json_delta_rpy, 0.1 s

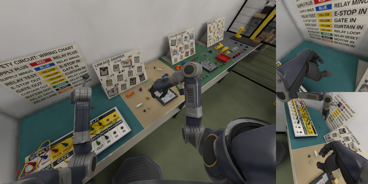R 432 -200 222, 0 1 -100, 41 91 1, 23, tips 15 28 125, 23 66 126, 6 66 125, -10 40 66, -21 39 59. L 556 260 162, 40 -12 -91, -28 -96 0, 14, tips 15 -26 125, 15 -68 126, 7 -43 74, -10 -40 66, -21 -39 59. Base. Head -11 52. Camera 108 -17 708, 61 -12 -78, -19 -98 0

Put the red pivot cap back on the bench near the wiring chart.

{"right": {"position": {"x": -0.1, "y": 0.6, "z": 0.1}}, "left": {"position": {"x": 0.8, "y": 0.8, "z": -5.8}}}
